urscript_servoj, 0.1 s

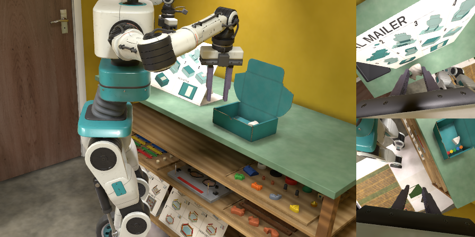R joints 120 76 -103 123 109 -96 -42, 346 -306 260, 0 9 -100, 100 1 0, 43. L joints 88 112 -77 129 99 -101 36, 230 467 217, -4 -1 -100, 33 -94 0, 43. Torso joints 376. Base. Camera 85 -1538 722, 10 91 -40, 99 -9 4
servoj([2.0992, 1.3185, -1.8045, 2.1549, 1.8939, -1.6680, -0.7270]) # right
rq_move(168) # right
servoj([1.5428, 1.9624, -1.3407, 2.2440, 1.7256, -1.7553, 0.6347]) # left
rq_move(170) # left
set_torso([0.376])
set_base([0.000, 0.000, 0.0000])

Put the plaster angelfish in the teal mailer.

servoj([2.0988, 1.3193, -1.8048, 2.1546, 1.8937, -1.6672, -0.7281]) # right
servoj([1.5069, 1.7510, -1.3022, 2.2641, 1.7565, -1.7545, 0.9060]) # left
rq_move(181) # left
